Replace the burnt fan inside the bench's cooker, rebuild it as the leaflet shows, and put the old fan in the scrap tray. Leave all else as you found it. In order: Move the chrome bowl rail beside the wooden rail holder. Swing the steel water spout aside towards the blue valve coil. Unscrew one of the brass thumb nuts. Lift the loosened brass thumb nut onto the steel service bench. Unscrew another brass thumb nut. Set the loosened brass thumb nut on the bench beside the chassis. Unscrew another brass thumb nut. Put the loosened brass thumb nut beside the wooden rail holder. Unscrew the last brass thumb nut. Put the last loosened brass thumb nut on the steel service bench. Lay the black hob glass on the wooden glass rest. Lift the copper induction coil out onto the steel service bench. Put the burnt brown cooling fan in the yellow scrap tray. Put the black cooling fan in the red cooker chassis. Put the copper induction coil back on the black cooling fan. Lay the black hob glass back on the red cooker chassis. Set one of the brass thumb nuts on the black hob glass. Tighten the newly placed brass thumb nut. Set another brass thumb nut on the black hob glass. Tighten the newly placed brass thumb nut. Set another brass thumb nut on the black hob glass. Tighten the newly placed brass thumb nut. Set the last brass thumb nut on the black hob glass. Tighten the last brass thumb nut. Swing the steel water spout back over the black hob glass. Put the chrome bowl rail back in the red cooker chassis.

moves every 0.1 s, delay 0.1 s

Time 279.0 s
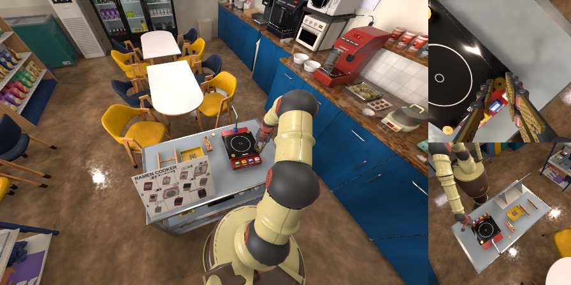C554 R573729403498600501586502448024e555580335 E481553

R498504498
hold
R499498498
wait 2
R498500498
R498502497500504500500
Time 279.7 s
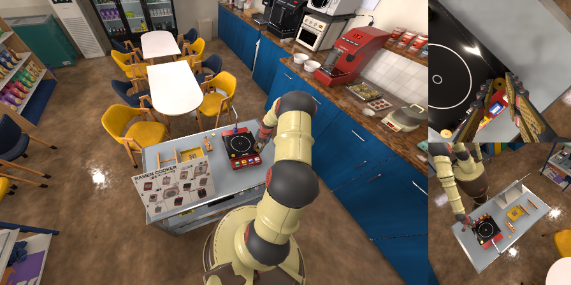C554 R573731403499600501586502448024e555581336 E481553

R498502498500524500500
R498501498500547500500
R498499498500557501500
R499499498500559501500
R499499498500560501500
